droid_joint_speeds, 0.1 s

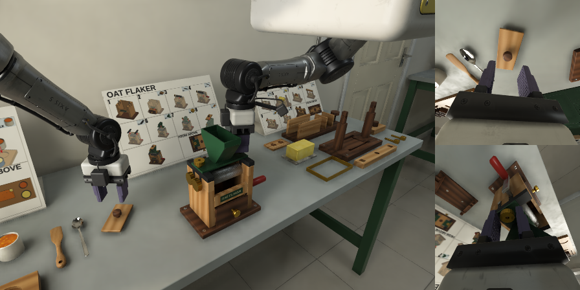R joints 43 20 -90 115 -137 94 32, 285 -6 1042, 0 0 -100, -88 48 0, 31. L joints 70 43 -128 93 -116 41 -149, 412 298 936, 0 0 -100, -59 -81 0, 44. Torso joints 703. Base. Camera -189 381 1349, 74 -50 -45, -56 -83 -1

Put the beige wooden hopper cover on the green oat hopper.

[0.04, 0.01, 0.03, 0.09, 0.05, 0.07, 0.04, 0.67, 0.00, 0.00, 0.00, 0.00, 0.00, 0.00, 0.00, 0.53, 0.000, 0.000, 0.000, 0.00]
